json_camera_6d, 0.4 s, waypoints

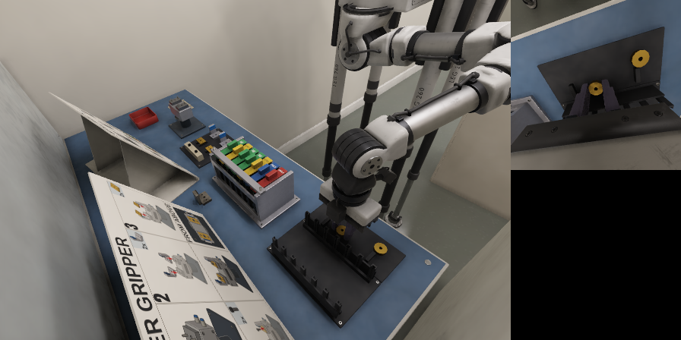R 196 134 565, 12 72 68, 57 51 -64, 23. Base. Camera 535, -12 -72 -68
{"arm": {"position": [0.196, 0.134, 0.565], "rotation": [0.812, -0.467, 0.351, 0.572, 0.512, -0.641], "gripper": 0.023}, "base": [0.000, 0.000, 0.000]}

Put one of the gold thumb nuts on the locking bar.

{"arm": {"position": [0.180, 0.077, 0.517], "rotation": [0.812, -0.467, 0.351, 0.571, 0.512, -0.641], "gripper": 0.000}, "base": [0.000, 0.000, 0.000]}
